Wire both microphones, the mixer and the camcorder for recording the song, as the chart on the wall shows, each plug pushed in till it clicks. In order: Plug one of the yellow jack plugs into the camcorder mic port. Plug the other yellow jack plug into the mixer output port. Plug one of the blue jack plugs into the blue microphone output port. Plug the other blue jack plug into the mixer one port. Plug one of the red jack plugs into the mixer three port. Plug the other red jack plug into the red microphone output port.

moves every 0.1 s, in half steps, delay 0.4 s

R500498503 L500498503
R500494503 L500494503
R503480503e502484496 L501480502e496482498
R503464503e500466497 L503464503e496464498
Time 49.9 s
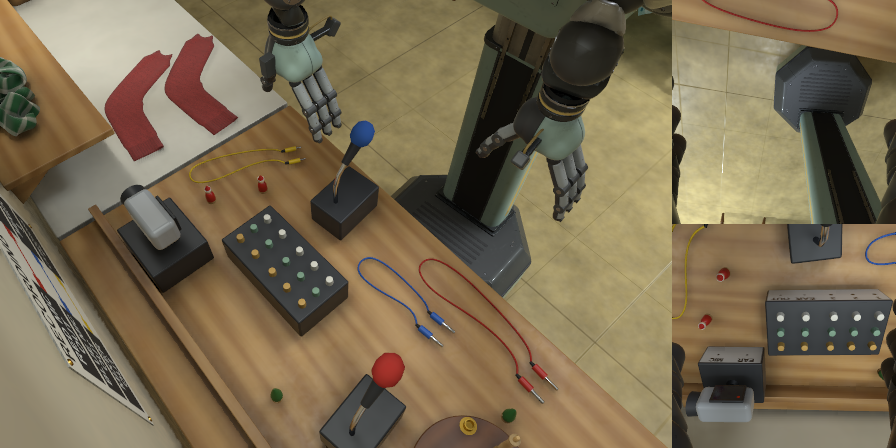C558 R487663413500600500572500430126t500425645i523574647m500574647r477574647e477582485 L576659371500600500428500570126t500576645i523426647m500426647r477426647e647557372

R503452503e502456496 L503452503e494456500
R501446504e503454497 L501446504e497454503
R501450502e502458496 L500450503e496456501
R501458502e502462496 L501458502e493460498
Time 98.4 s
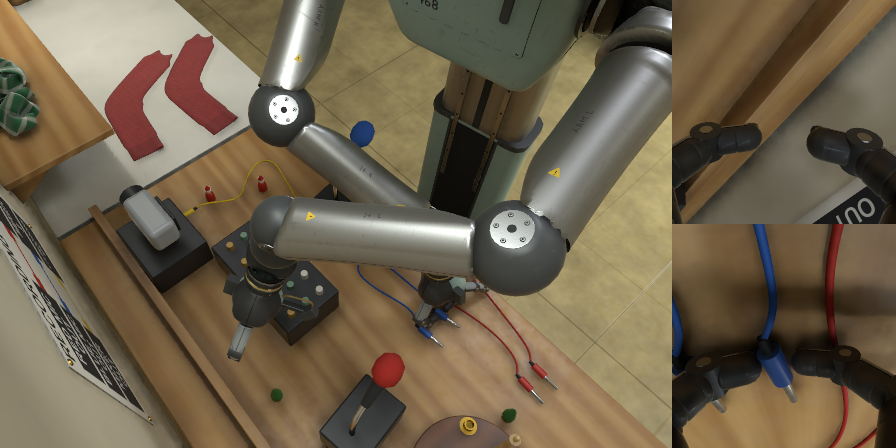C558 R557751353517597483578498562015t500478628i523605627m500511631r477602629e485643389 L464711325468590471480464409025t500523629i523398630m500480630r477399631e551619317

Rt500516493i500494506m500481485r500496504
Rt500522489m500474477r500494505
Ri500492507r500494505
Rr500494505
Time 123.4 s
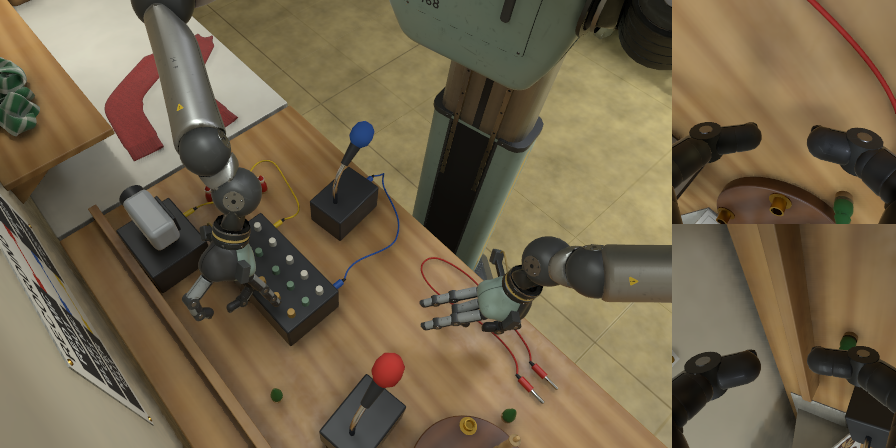C558 R453712338478583449574548547027t500477629i523603629m500521631r477603629e435630441 L573734337475596489597525497026t500523629i523397629m500479631r477397629e646618309

L570518470493474480500
L540524481495484486500
L517522493498492494500
L506512501
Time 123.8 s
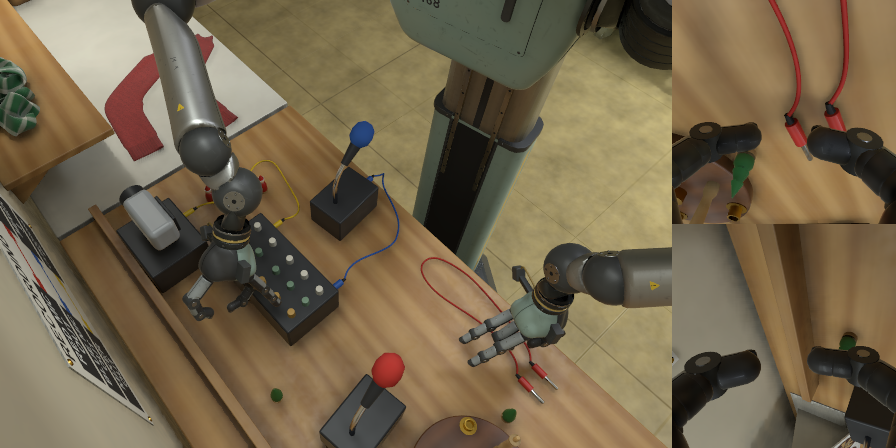C558 R453712338478583449574548547027t500477629i523603629m500521631r477603629e435630441 L593736327496598480597508521026t500523629i523397629m500479631r477397629e650616311

Le487502492
L500498503
hold
hold
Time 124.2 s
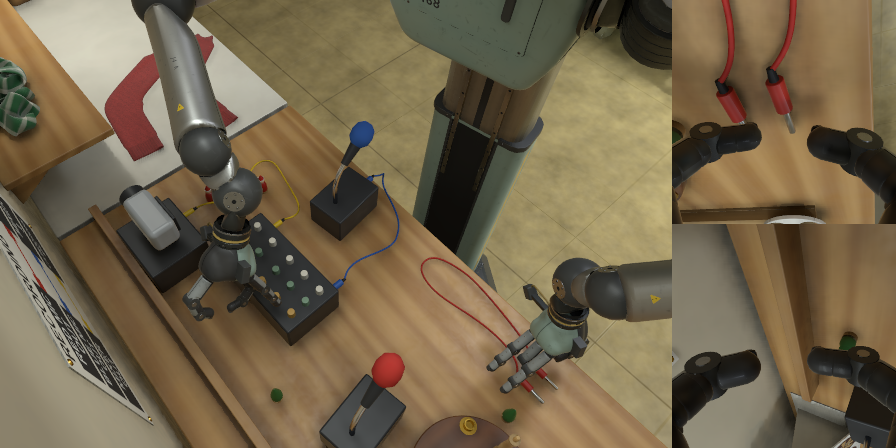C558 R453712337478583449574548547027t500477629i523603629m500521631r477603629e435630441 L601741323507597477595501532026t500523629i523397629m500479631r477397629e648618311

L497516500499494498500
L496534498499486498500
L497534500500486500500
L502528503500490500500
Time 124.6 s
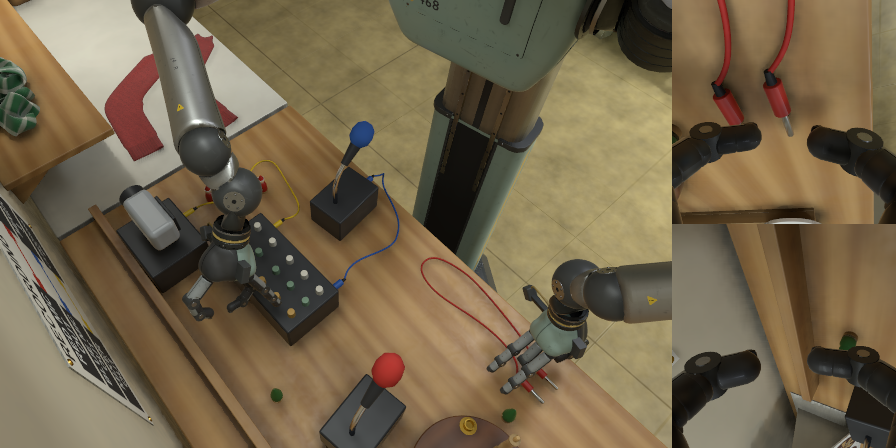C558 R453711337478583449574548547027t500477629i523603629m500521631r477603629e435630441 L601741323506597477595501532026t500523629i523397629m500479631r477397629e647618310

L509520506500494500500
L513514508
L513510508
L512512506
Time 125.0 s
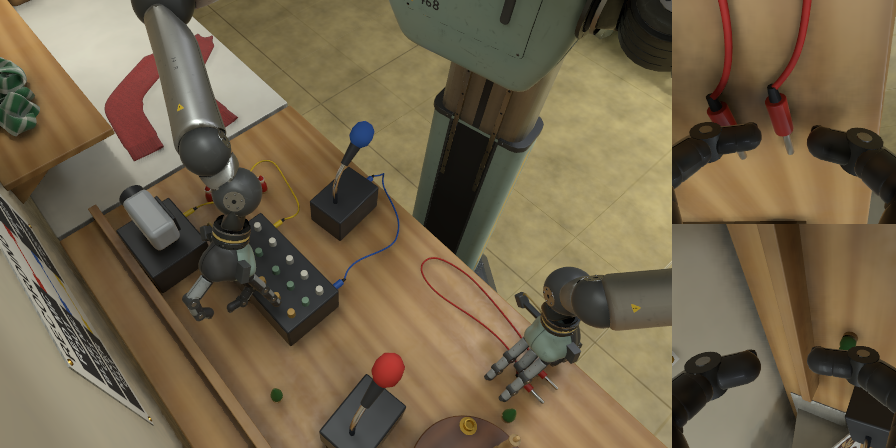C558 R453712337478583449574548547027t500477629i523603629m500521631r477603629e435630441 L601747323509597478592501540026t500523629i523397629m500479631r477397629e642623309

L507508503
Li500501501
Lt500498500m500503500
Lt500496501m500505501
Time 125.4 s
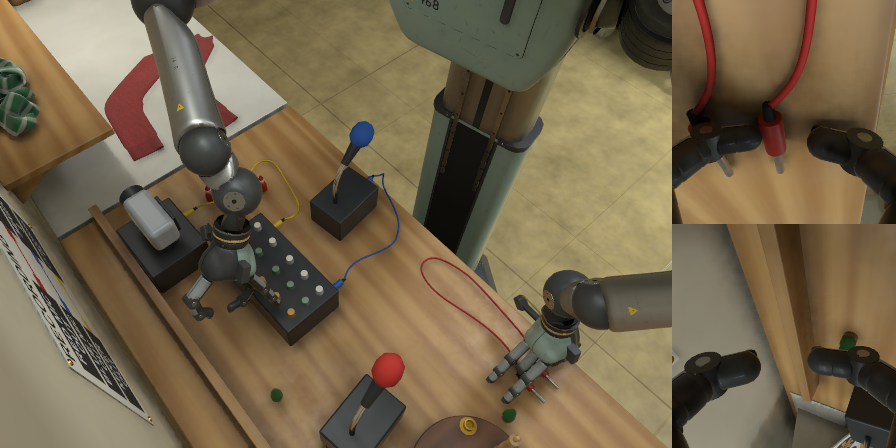C558 R453711338478583449574548547027t500477629i523603629m500521631r477603629e435630441 L603750324509597478591501542025t500523629i523397629m500479630r477397629e643624309

hold
Lt500496501m500504501
Lm500505500
Lt500497500m500505500
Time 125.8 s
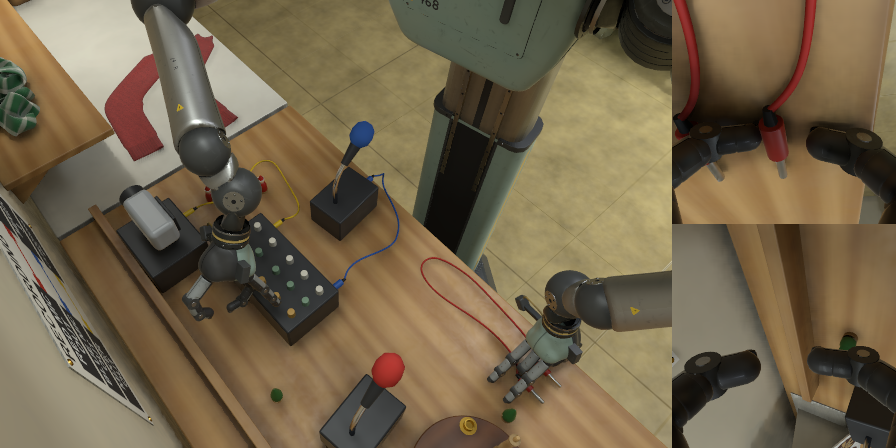C558 R453712338478583449574548547027t500477629i523603629m500521631r477603629e435630441 L603751324509597478591501542024t500522628i523396627m500480630r477397629e643624310

Lm500505500
Lt500497500m500505500
Lt500499499i500502502m500505498r500501501
Lt500492495i500505504m500515491r500504504
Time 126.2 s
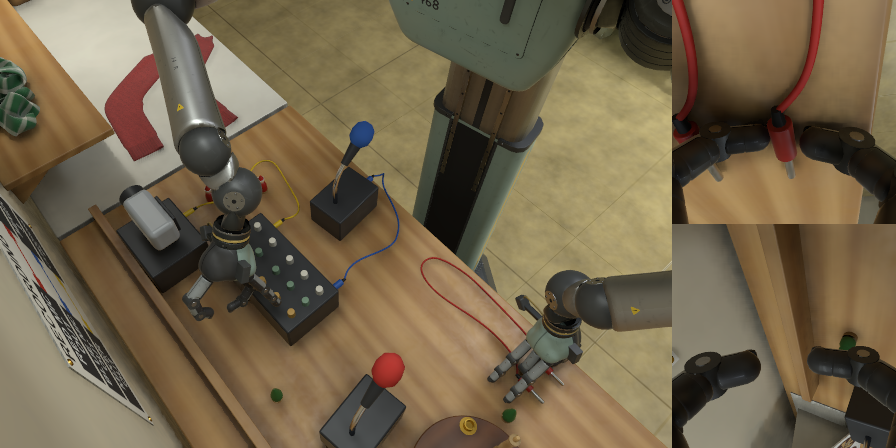C558 R453712338478583449574548547027t500477629i523603629m500521631r477603629e435630441 L604751324509597478591501542014t500518629i523395627m500486630r477397629e643624310

Lt500486491i500507506m500523483r500506505
Lt500484490m500524481r500506505
Lt500483490i500506505m500524482r500508506
Lt500483490i500506505m500524483r500506504
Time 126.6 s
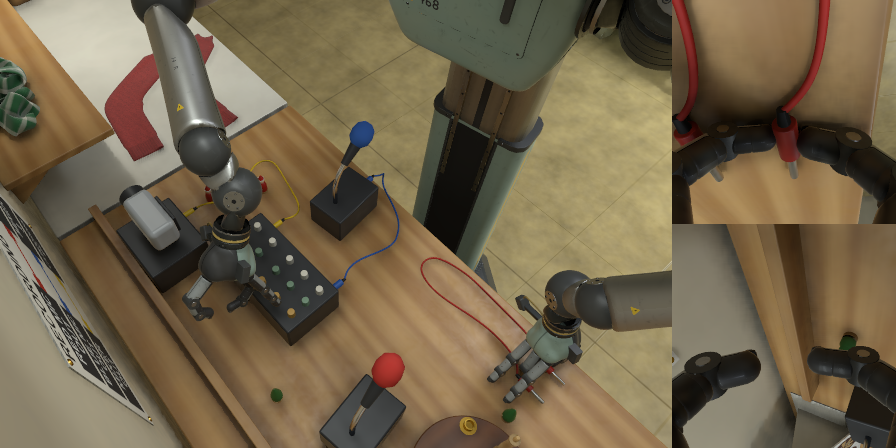C558 R453712338478583449574548547027t500477629i523603629m500521631r477603629e435630441 L603751324509597478591501542010t500517628i523396627m500489630r477398629e643624310

Li500506505
L502490503i500506505r500501501
L502468503500502497500
L485454510501506502500t500485491i500506505m500523484r500499499
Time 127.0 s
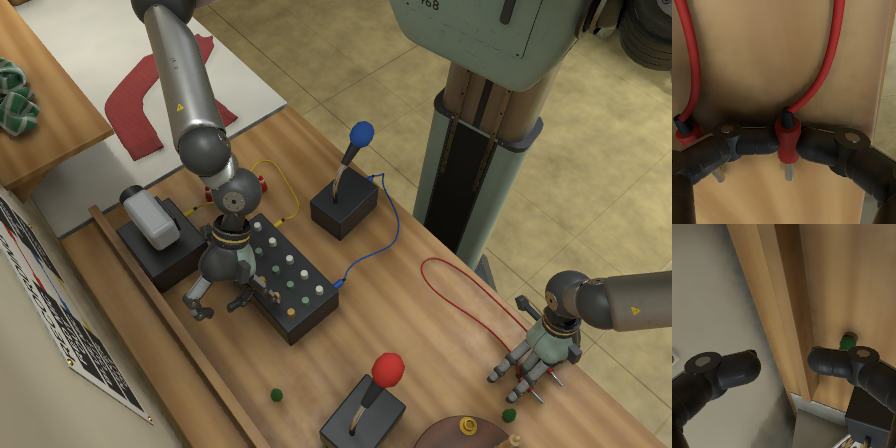C558 R453712338478583449574548547027t500477629i523603629m500521631r477603629e435630441 L603751324508597478591502542007t500515628i523397628m500491629r477408638e643624310

L463452527500514507500t500488493i500506505m500519488r500501500
R500498503 L441460542500522510500t500492496i500506505m500514493e488496494
L424466552500530514500t500493496i500507505m500512494r500498499e479504491
L417472556500534517500i500507504e476510490
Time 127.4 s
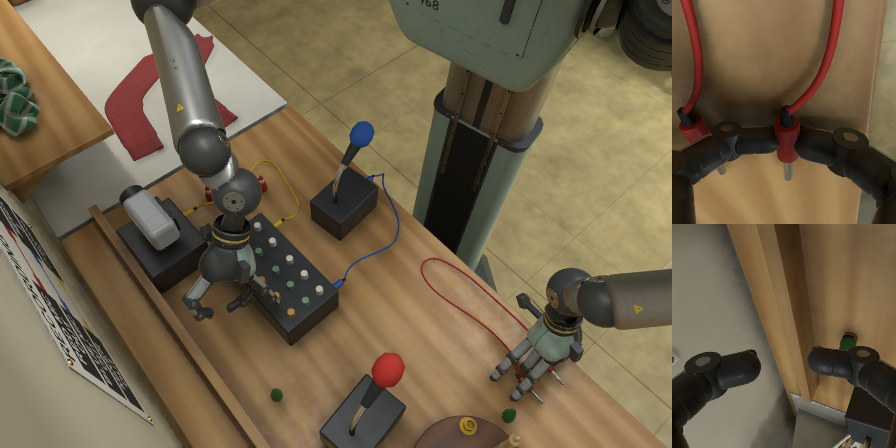C558 R453712337478583449574548547027t500477629i523603629m500521631r477603629e435630441 L603747324508597478591502541006t500515628i523402633m500490629r477412641e646621310

L415474560501534519500t500491495i500507504m500514492e484518499
L416472558501532519500t500492496i500507504m500512493e490522503
L416472558501534519500t500490495i500507504m500515491r500498499e480522500
L414472559502536520500t500491495i500507504m500514491e468522493
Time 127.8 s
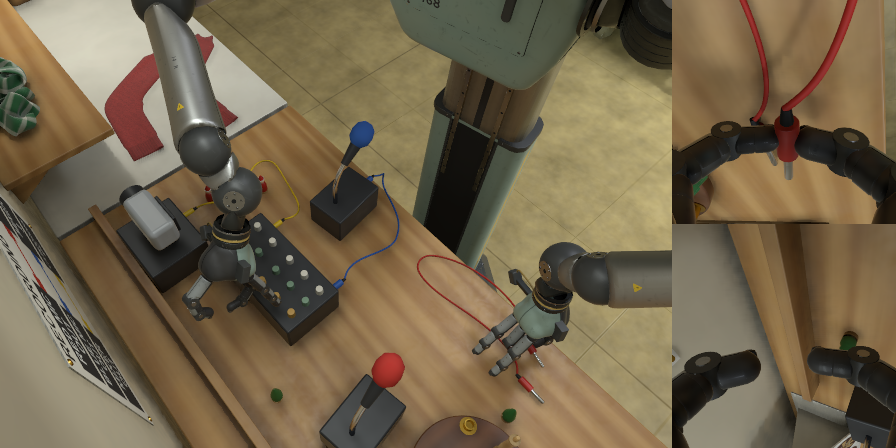C558 R453712338478583449574548547027t500477629i523603629m500521631r477603629e435630441 L588738334495597478597510523007t500515628i523409638m500490630r477416643e643622309

L413472557502534520500t500492496m500512493e459522490
L413476554501534519500t500491495i500503501m500514492e454524491
L410478557502534520500t500492496m500512493e448524493
L410482557502534520500e441522493
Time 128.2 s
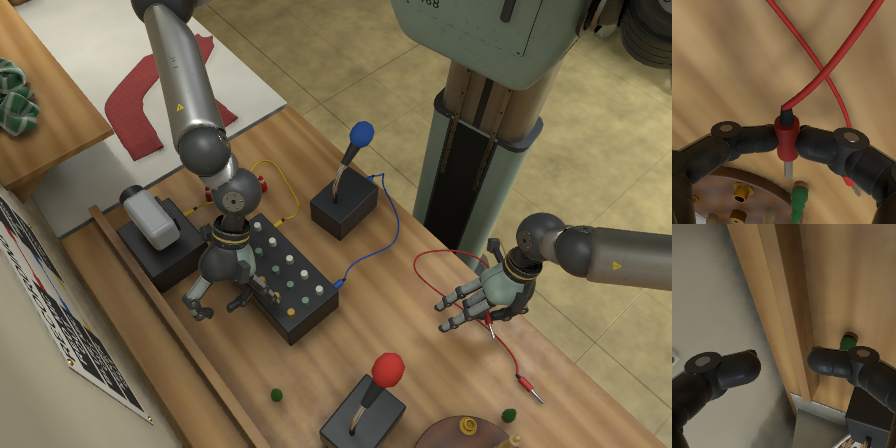C558 R453711338478583449574548547027t500477629i523603629m500521631r477603629e435630441 L569732346476596483597524497007t500515628i523417643m500490630r477412641e638627308

L409482555504534519500t500491495i500501500m500514492e433520492
L408484553506532518500t500492496m500512493e428518492
L407490552507534517500e425516495
L407496552509534516500e423514499
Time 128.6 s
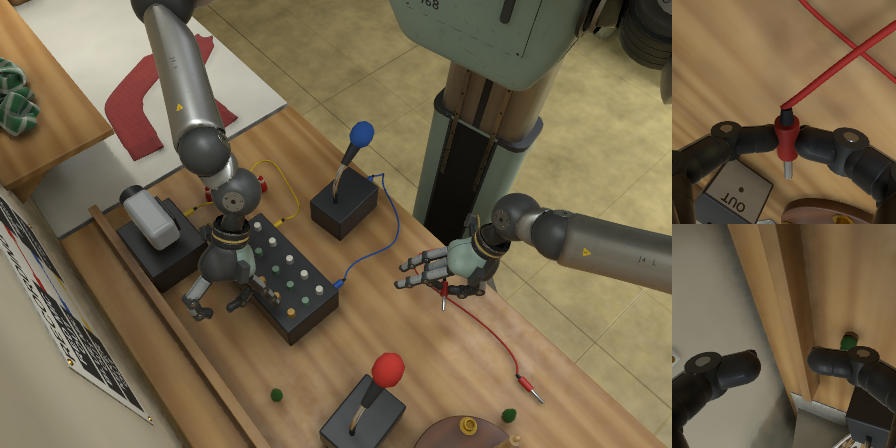C558 R453712337478583449574548547027t500477629i523603629m500521631r477603629e435630441 L549728359459591493589538473007t500515628i523421645m500490630r477413641e626632306

L408502551510534515500t500490494m500515490e422514504
L408504551510534515500t500489493m500518488e420512508
L404508549510534515500t500487492m500520486e418510512
L410514542511530512500t500485490m500522484e421512517
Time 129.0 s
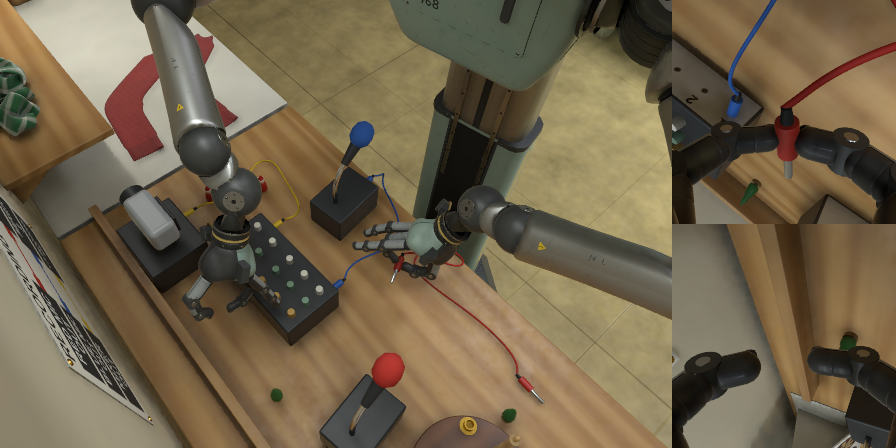C558 R453712337478583449574548547027t500477629i523603629m500521631r477603629e435630441 L527725371448585509573550454007t500515629i523422645m500490630r477413641e609636305

L423522537510526510500t500484489m500524482e432516522
L450534530507520507500t500483489m500525481
L472546520505512504500t500482488m500526480
L488552511502504503500
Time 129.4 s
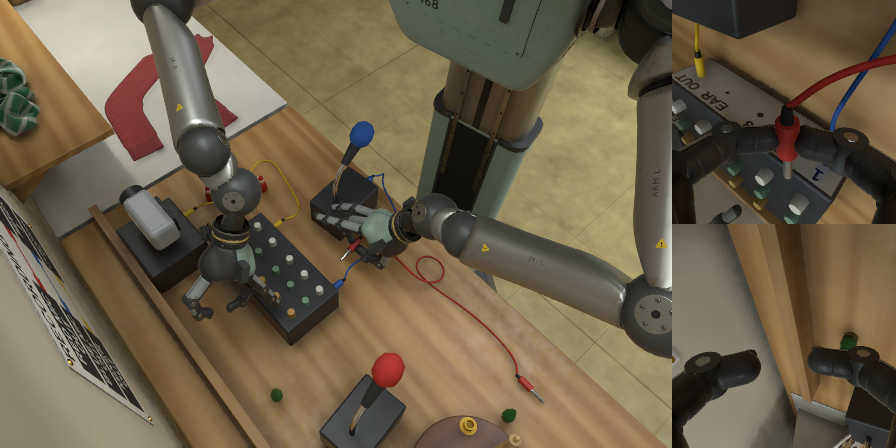C558 R452711338478583449574548547027t500477629i523603629m500521631r477603629e435630441 L506727382444577529554561442007t500515628i523423645m500490630r477413641e591639308

L498548504501502502500t500484490m500524483
L503534500501502502500i500501500
L502516499t500488493i500503501m500519488r500501500
Lt500491495m500515492
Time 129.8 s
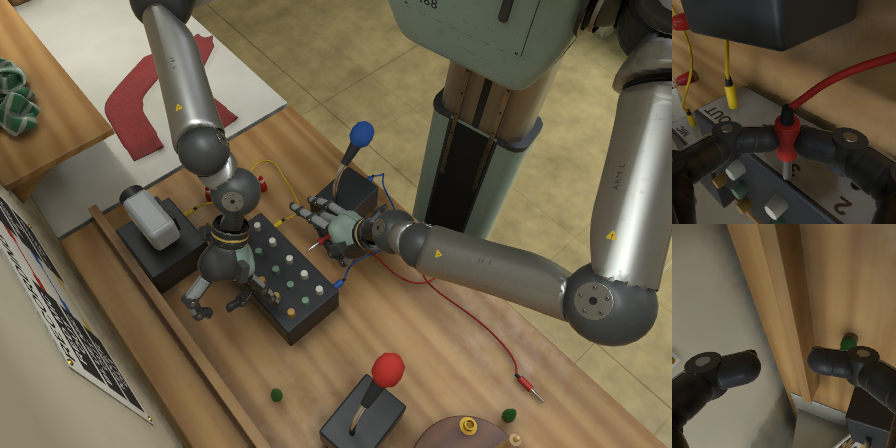C558 R452712338478583449574548547027t500477629i523603629m500521631r477603629e435630441 L495735388445573540543566439006t500515628i523423645m500490630r477413641e584645314

Li500501501m500514492r500499500
Li500499500
R501506502 L503498500497498500500t500491495r500495497
R502520503 L502496503493494497500
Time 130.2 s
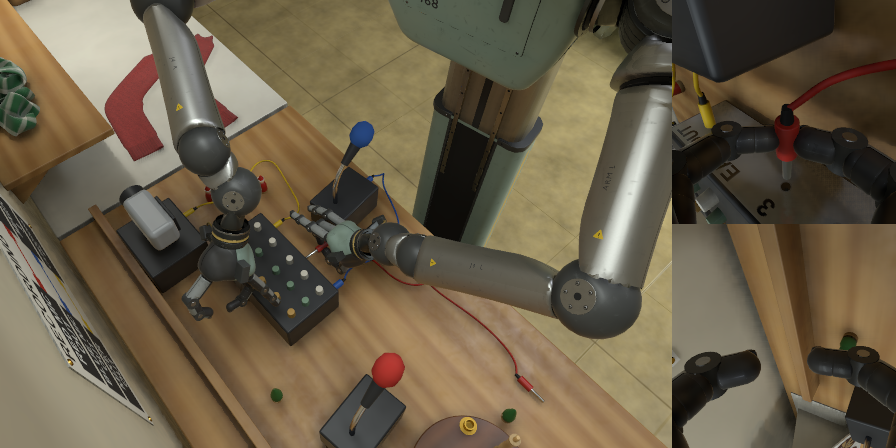C558 R452712338478583449574548547027t500477629i523603629m500521631r477603629e435630441 L495742388445572541542567439006t500515628i523424645m500490630r477414642e583647316

R502526503 L500494503493492497500i500499499r500501500
R502522503 L496494501496492498500r500499500
R501518502 L493496497497496500500e487494499
R503516500 L492496496i500499500r500502501
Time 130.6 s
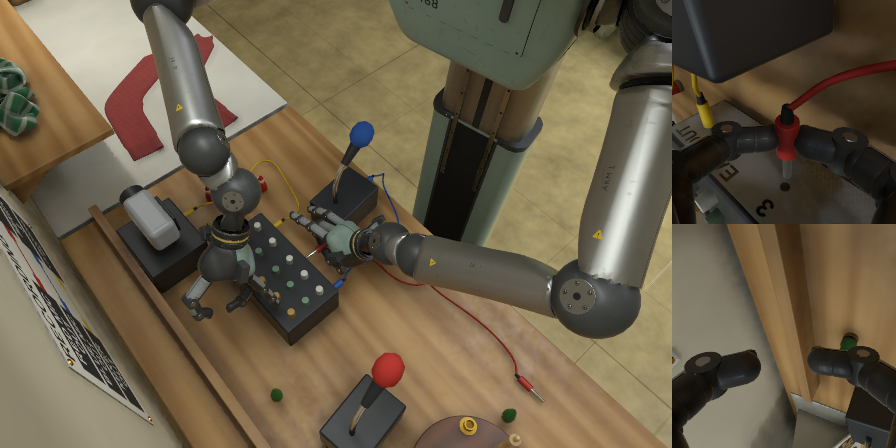C558 R452713338478583449574548547027t500477629i523603629m500521631r477603629e435631441 L495742388445573539543566438007t500515629i523424646m500490631r477412641e583648316

R503512500 L493498493
L494500492
R505508504 L494500492r500503502
L494498492
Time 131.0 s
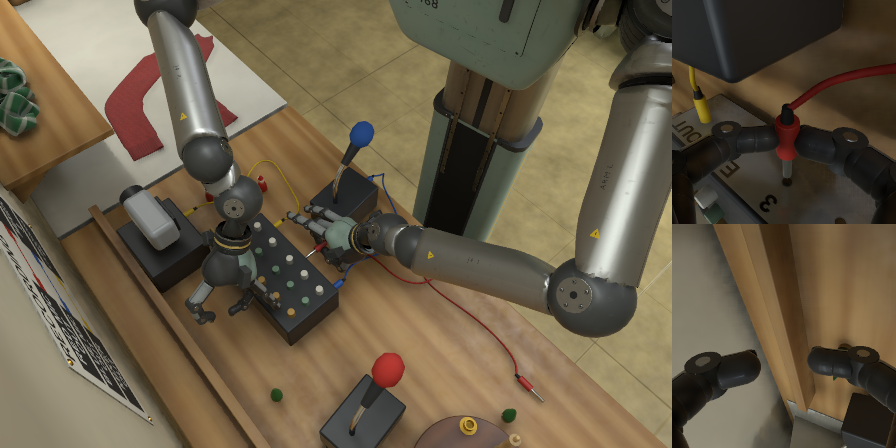C558 R452718338478583449574548547027t500477629i523603629m500521631r477603629e436633441 L494741388444575535547563438007t500515629i523423645m500490631r477412641e581647316

L493498493
L493498493r500500499
L493498493
L491498494t500490495m500516491r500499499
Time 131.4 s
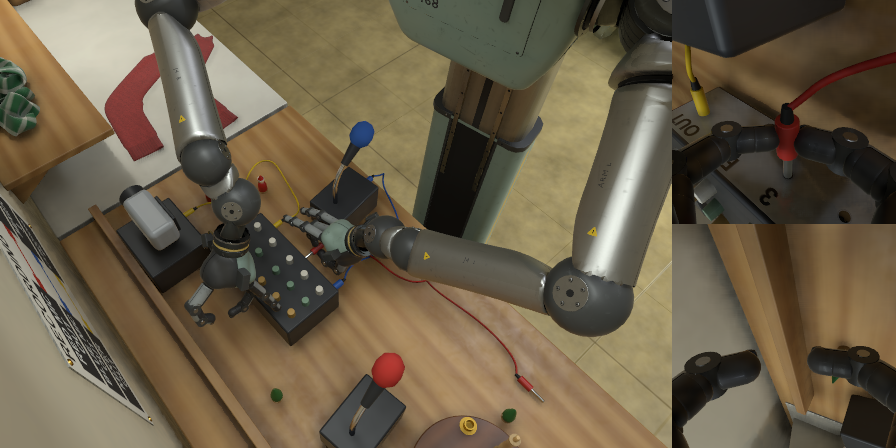C558 R452718338479584450575547547027t500477629i523603629m500521631r477603629e436633440 L492741386444575535547563438007t500515629i523422645m500490631r477416643e581647316

Ri500500499 L488496494t500488493m500518488r500503502
L487496492t500486492m500521486r500505502
Ri500501498 L486496490t500485491m500523484r500504502
Ri500499500 L485496489t500483489m500525481
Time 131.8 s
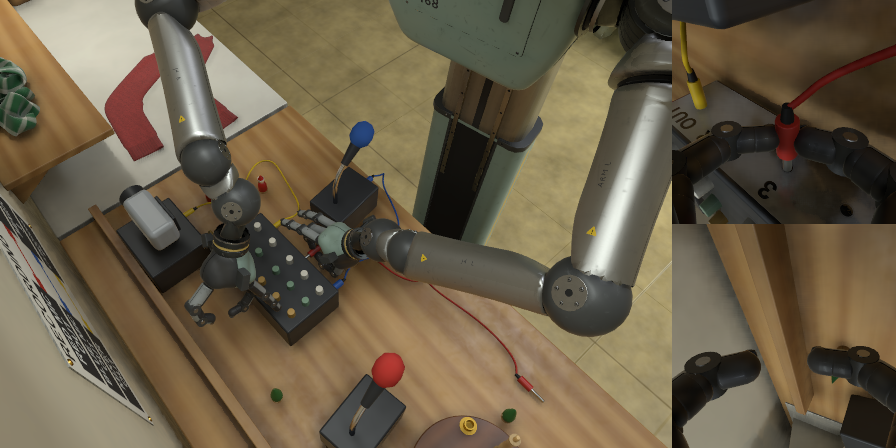C558 R452718338479584450575547547027t500477629i523603629m500521631r477603629e436633440 L491741385444575535547563438007t500515629i523422645m500490631r477417643e580646316

Ri500503497 L485496489t500481487m500527479r500501500
L484496487
Ri500504497 L481494484
L481494484
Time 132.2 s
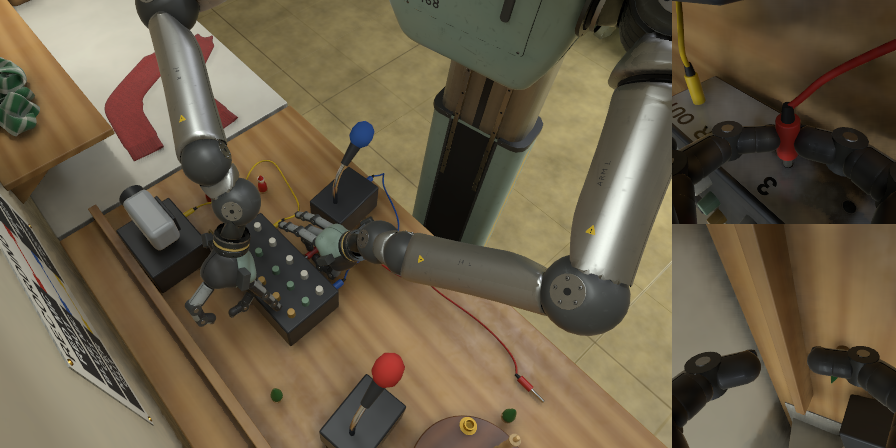C558 R452718338479584450575546547027t500477629i523603628m500521631r477603629e436633440 L490741384445576535547563438006t500515629i523422645m500491630r477421645e579646316

Ri500502498 L483494487
Ri500499501
Ri500498502
Ri500495505
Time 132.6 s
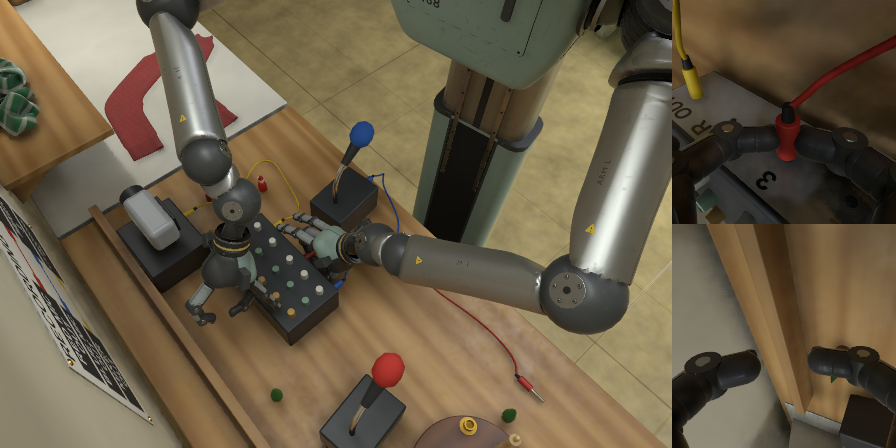C558 R452718338479584450575547547027t500477629i523604627m500521631r477603629e436633440 L488741382445576535547563438006t500515629i523422645m500491630r477422645e579646316

Ri500497503
R502504503i500497503 L494494495
R501502502i500496504 L496494498
R501494502i500495504 L500496500
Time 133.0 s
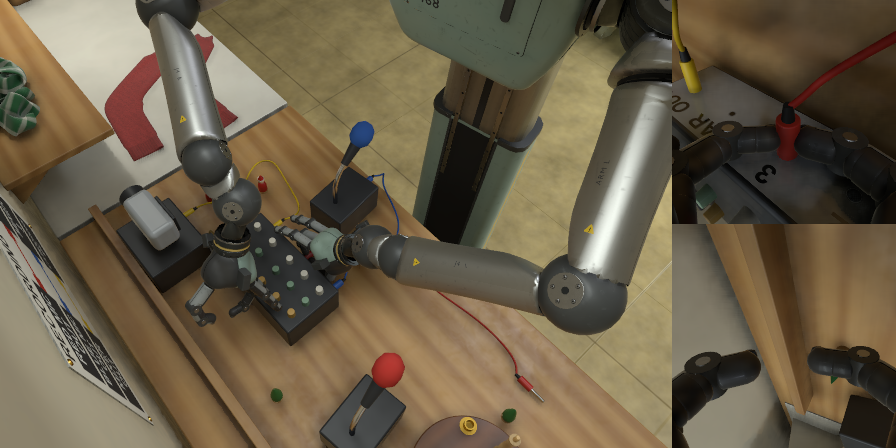C558 R452718338479584450575547547027t500477629i523605627m500521631r477603629e436633440 L487741382445576535547563438006t500515629i523422645m500491630r477422645e578646316

R501484502i500495505 L501496502
R501476502 L501496502500500500500t500490494m500515491
R501474502i500501500 Lt500501500m500501500
R503476500i500502498 L500496500m500500501
R503478500e495486496 L499498498t500501500m500499500
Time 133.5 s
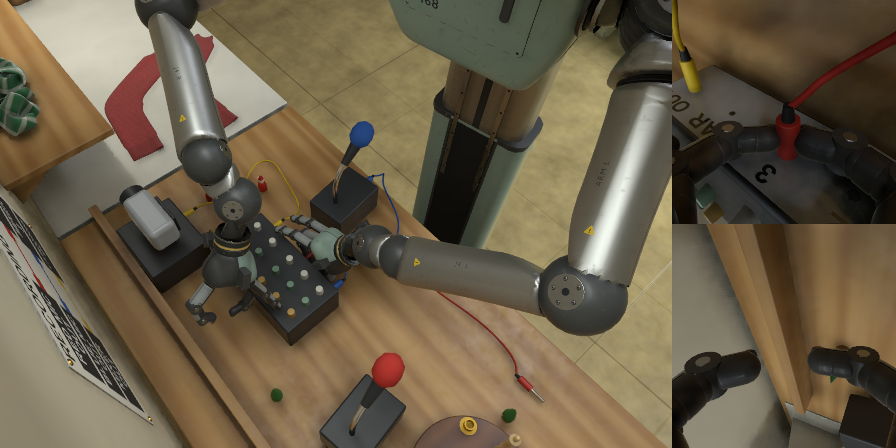C558 R452717338479584449575547547027t500477629i523601631m500521631r477603629e436632441 L487741382444575535547563438006t500515629i523422645m500491630r477422645e579646316

R501484502
Ri500503497 L497500500t500501499m500499499
Lt500505499i500498499m500495499r500498499
R503498500 L501498502t500509501i500487493m500489499r500488494
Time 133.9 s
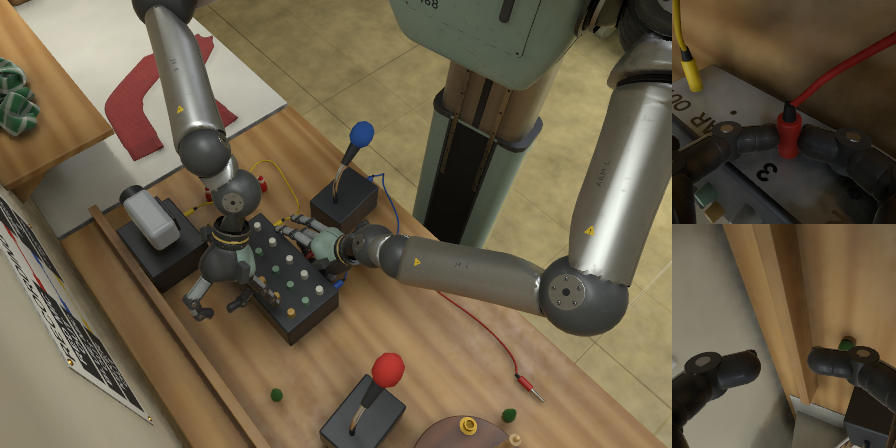C558 R452712338478583449574548547027t500477629i523600631m500521631r477603629e435630441 L487741382444575535547563438009t500517630i523422645m500490632r477422645e579646316

Lt500510500i500483491r500483491
Lt500505500i500484490m500493500
Lt500500499i500487491r500487491
L504500499t500497500i500494495
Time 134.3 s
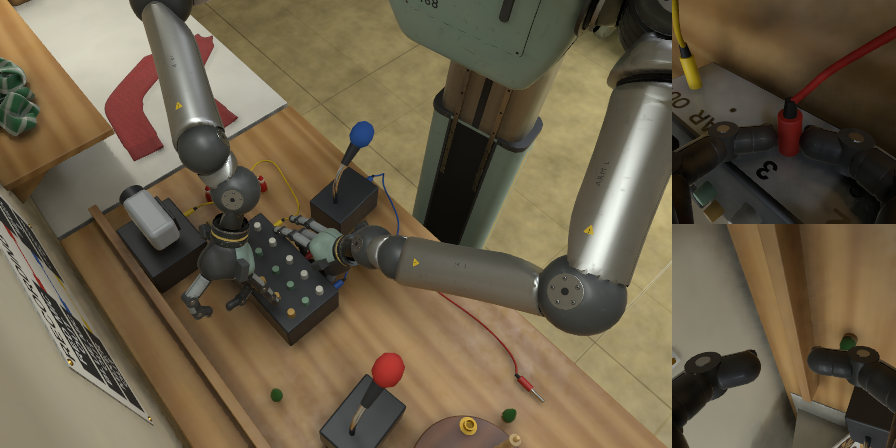C558 R452711338478583449574548547027t500477629i523600631m500521631r477603629e435629441 L487741381444575535547563438017t500521629i523420644m500486630r477419644e579646316

R503498500
Li500496496r500496496
R503498500 L503500500i500496496r500497497
hold
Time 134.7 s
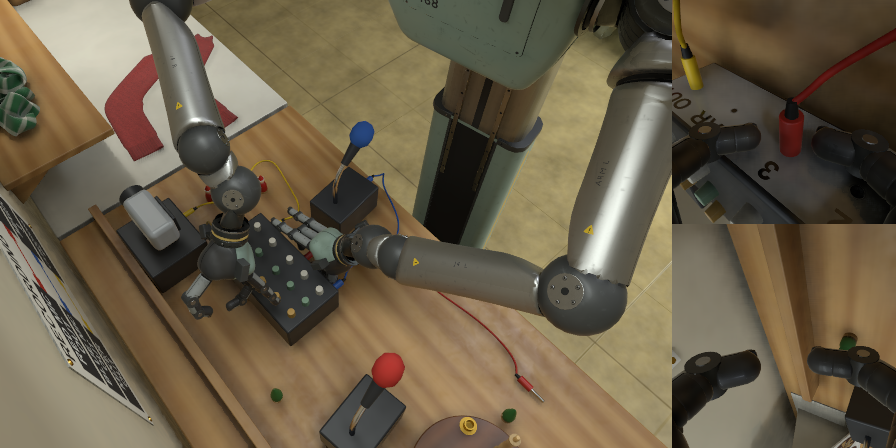C558 R452711338478583449574548547027t500477629i523600631m500521631r477603629e435629441 L487741381444575535547563438028t500524628i523403634m500479630r477402633e579646316

R503496500 L504496502
R502482503 L511478505r500497498
R501466504 L517458510e506480481
R502456513 L523444515r500496496e510474476
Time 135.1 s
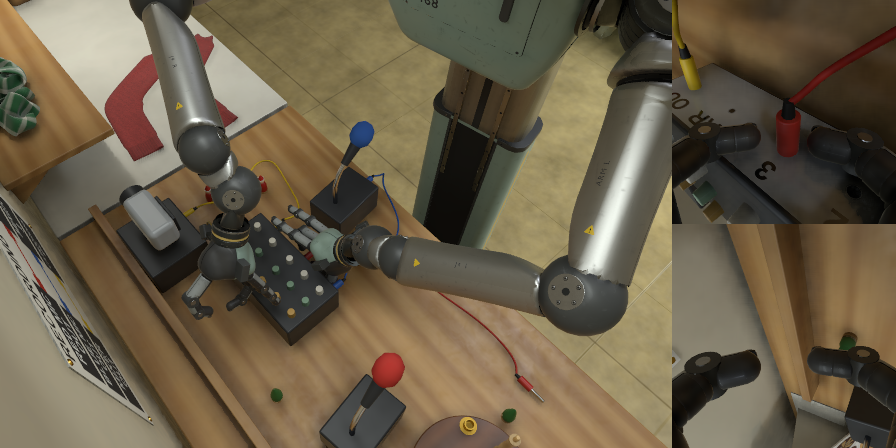C558 R452711338478583449574548547027t500477629i523600631m500521631r477603629e435629441 L487741381444575535547563438026t500523629i523399630m500479630r477401632e579646316

R505456524 L528442512r500498498e515474477
R506456535 L538446505499496498500e524474478
R505460548 L548456495497490495500
R504464561 L569470480493482493500
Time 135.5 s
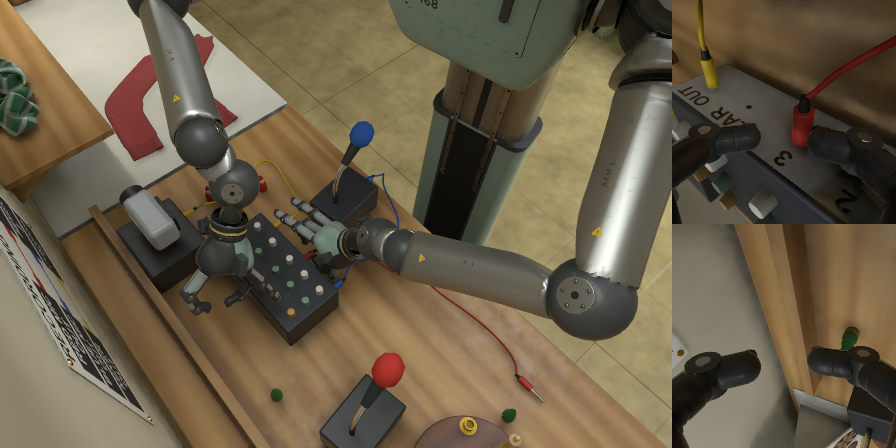C558 R452706339478583449574548547027t500477629i523600631m500521631r477603629e433627442 L490733383444575535547563438026t500523629i523398629m500479630r477399630e581642312

R503466569 L587484467490474490500
R503468574 L597494460489470488500e570490484
R505472575 L597498458488470487500e567488487
R506474574 L589504456491470487500e564490494
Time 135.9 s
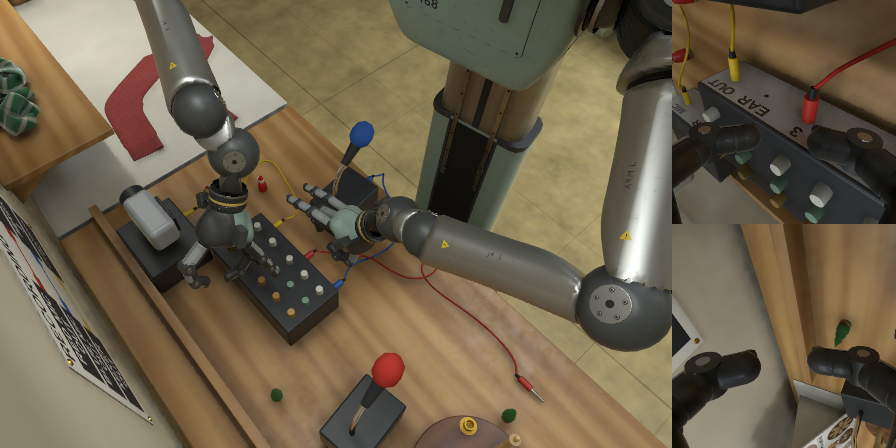C558 R453697349478583449574548547027t500477629i523600631m500521631r477603629e431623451 L501724381444578528554560440026t500523629i523398629m500479630r477397629e589637308

R505472575 L588510452492468486500e565488495
R506472570 L584510445494470485500
R508474566 L584510442496470483500
R507476559 L582510439496470483500
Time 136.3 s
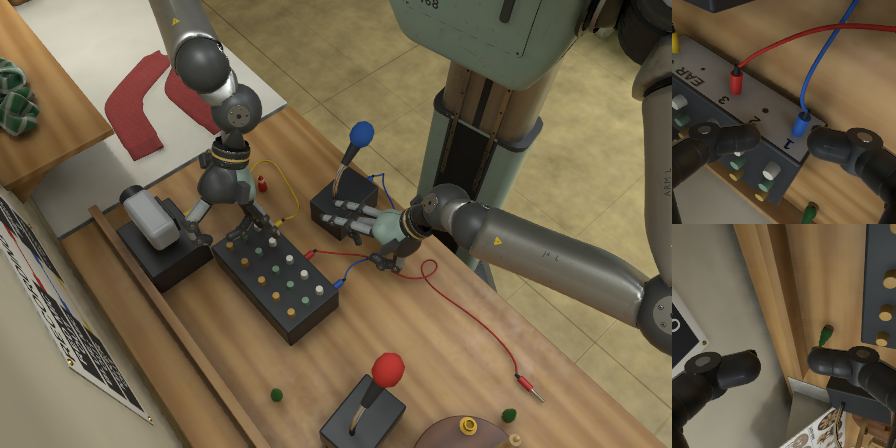C558 R454691366478583449574548547027t500477629i523600631m500521631r477603629e429617466 L522724371448585509572549451026t500523629i523398629m500479630r477397629e605635305

R505480548 L582514439494470482500e549476497
R503484535 L582516436496470481500e543474499
R501490522 L578518434497470482500e542474500
R500494510 L577520433497468482500e538478502
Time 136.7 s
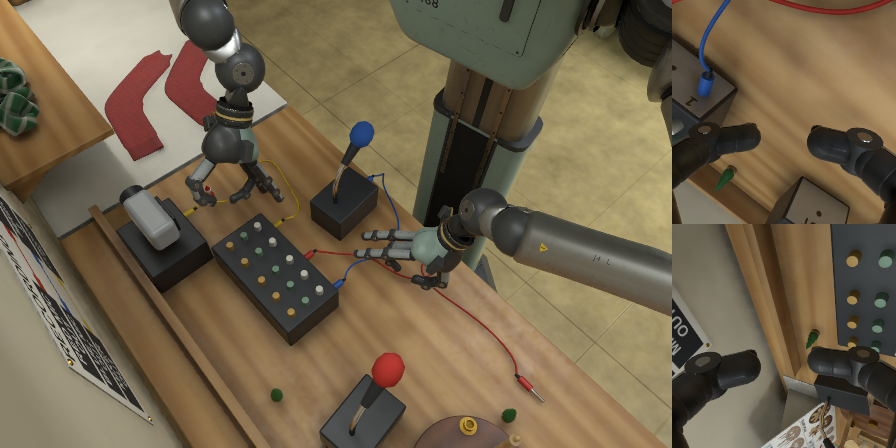C558 R455685381478583449574548546027t500477629i523600631m500521631r477603629e431611480 L540726358458591495587538468026t500523629i523398629m500479630r477397629e620631305

L580522436497470482500e535480504
L580520436497470482500e530482504
R503500500 L577516435497470482500e524482503
L577512435497470482500
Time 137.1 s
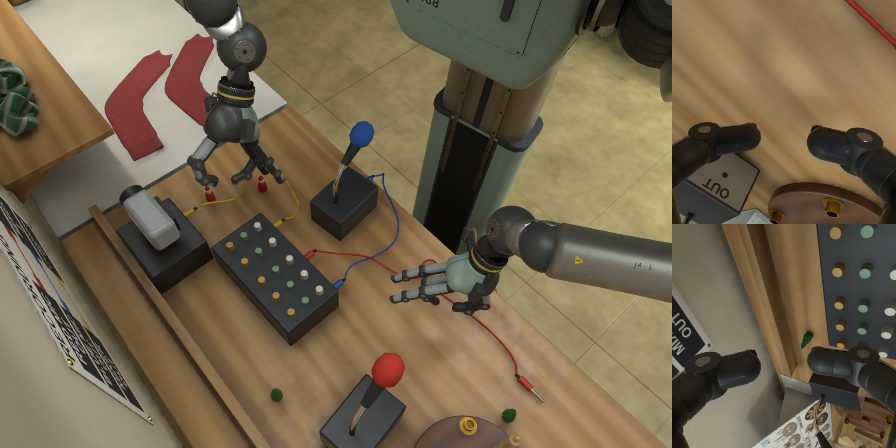C558 R455683386478583449574548547027t500477629i523600631m500521631r477603629e432609486 L558730343473595485596525489026t500523629i523398629m500479630r477397629e630626305

L578512437497470482500
L574514442497472482500
L569518446498474484500
L548524464499482488500
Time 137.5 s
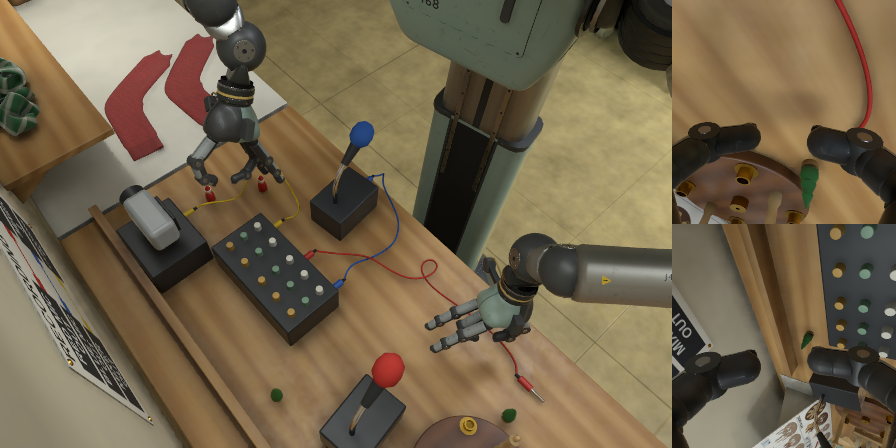C558 R455683386478583449574548547027t500477629i523600631m500521631r477603629e432609486 L576734328490597479599512511026t500523629i523398629m500479630r477397629e638621306

L526528481498488494500e488506497
L510518493
hold
hold
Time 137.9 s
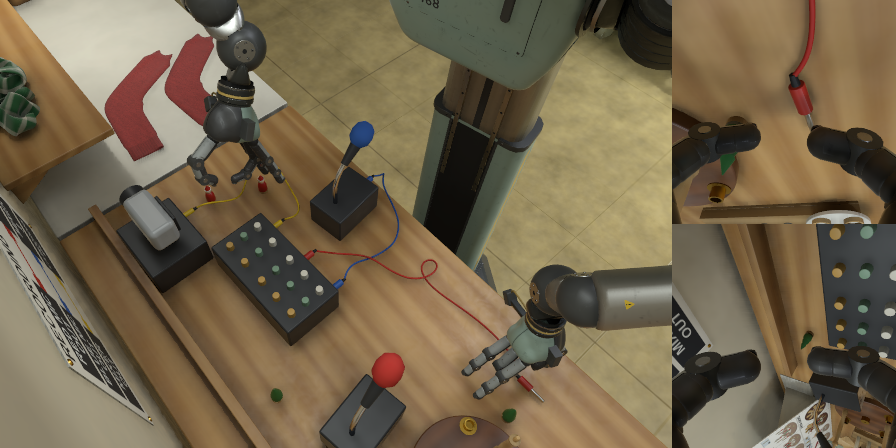C558 R455683386478583449574548547027t500477629i523600631m500521631r477603629e432609486 L591738317505597478596502530026t500523629i523398629m500479630r477397629e641620307

hold
hold
hold
L500500503
R500498503
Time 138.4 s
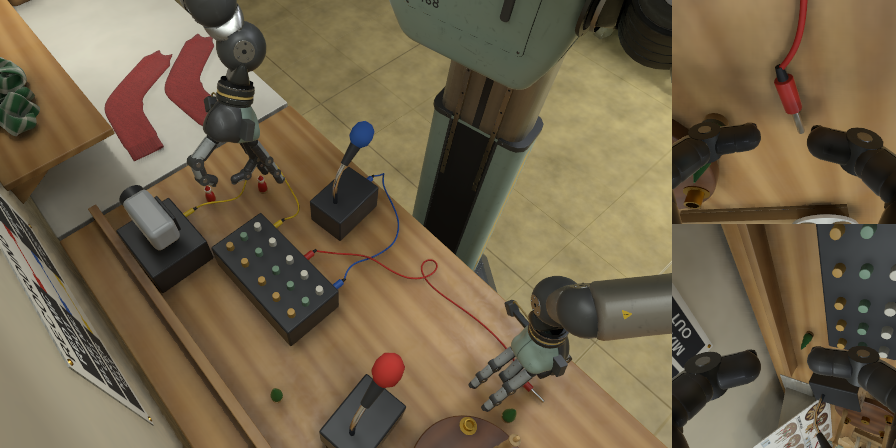C558 R455683386478583449574548547027t500477629i523600631m500521631r477603629e432609486 L592741316507597477595501532026t500523629i523398629m500479630r477397629e640620307

L498498501
hold
R501500502
hold
L502508503
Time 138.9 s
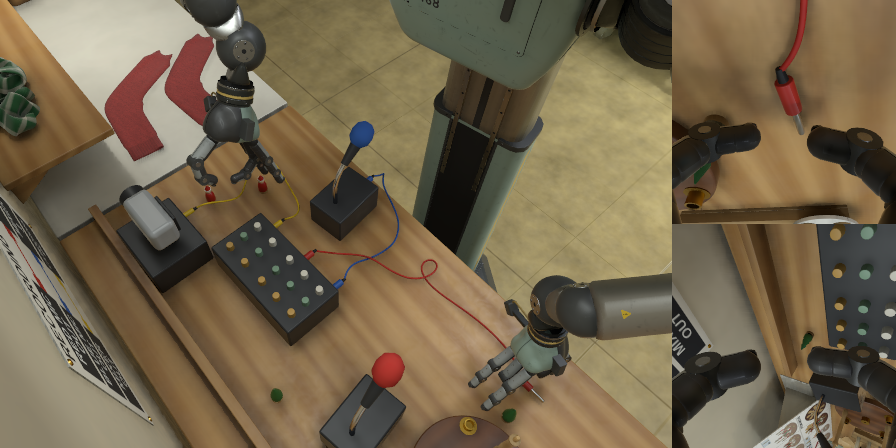C558 R454683386478583449574548547027t500477629i523600631m500521631r477603629e432608486 L591741316507597477595501532026t500523629i523398629m500479630r477397629e640620307

R501498502 L505526504502502499500
L506536505502504499500
L505536507500504500500
L503530505498504501500
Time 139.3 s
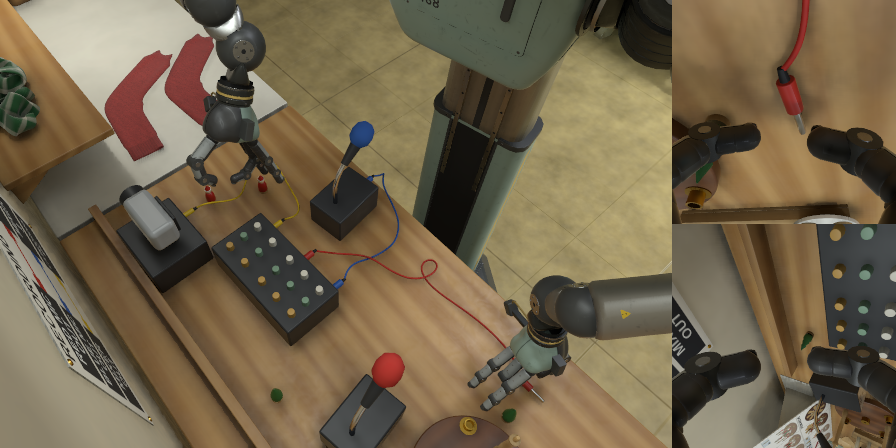C558 R454683386478583449574548547027t500477629i523600631m500521631r477603629e432609486 L591741316507597477595501532026t500523629i523398629m500479630r477397629e640621307

L502522503
L501512502500500500500
L501504502
Li500500501
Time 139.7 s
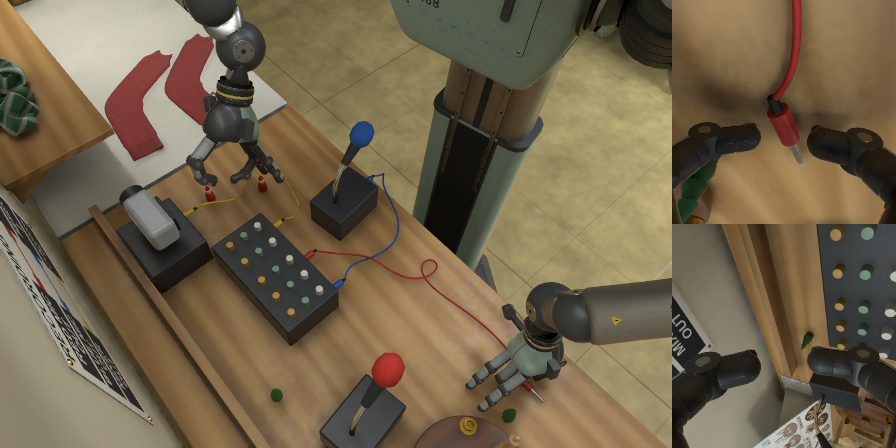C558 R454683386478583449574548547027t500477629i523600631m500521631r477603629e432609486 L592749317507597477596500529026t500523629i523398629m500479630r477397629e638625307

hold
Lt500497500m500503500
Lt500495500m500505500
hold
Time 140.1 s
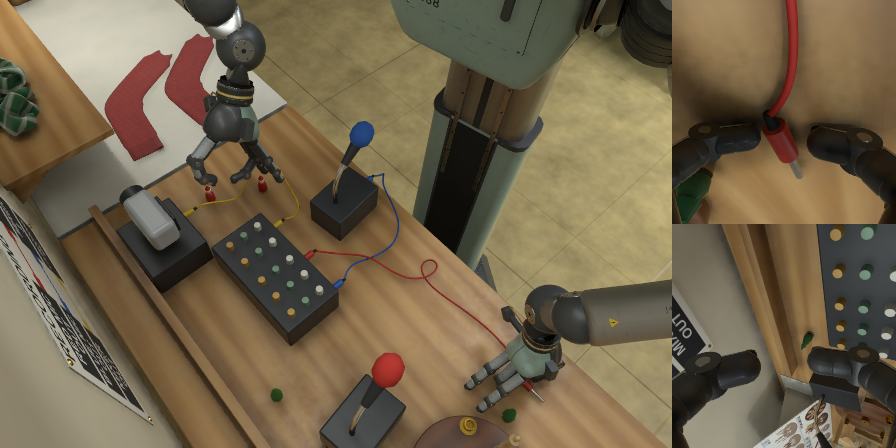C558 R454683386478583449574548547027t500477629i523600631m500521631r477603629e432608486 L592751317506597477596501529026t500523629i523396628m500479630r477397629e637625308

Lm500505500
Lt500497500m500505500
Lm500505500
Lt500497500m500505500
Lt500501500m500501500
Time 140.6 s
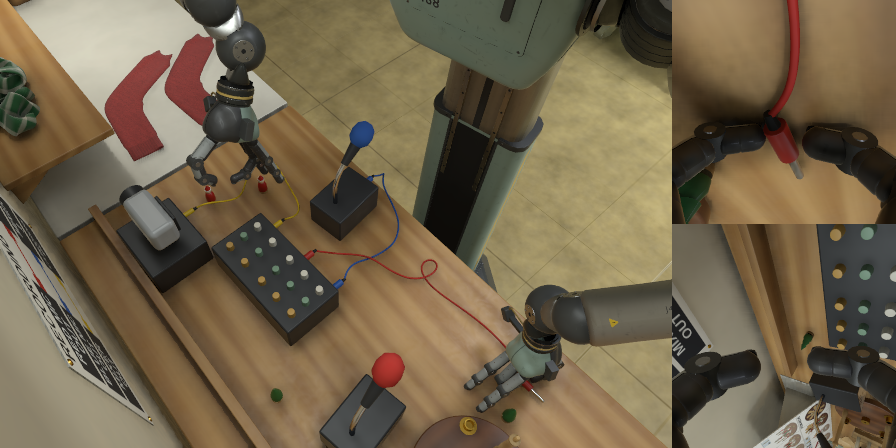C558 R454683386478583449574548547027t500477629i523600631m500521631r477603629e432609486 L592751317506597477596501529018t500519629i523396628m500483630r477397629e637625308

Lt500495496i500504503m500510494r500503502
Lt500488492i500506505m500519486r500506505
Lt500483489i500506505m500525481r500506505
Li500506505m500522484r500506505
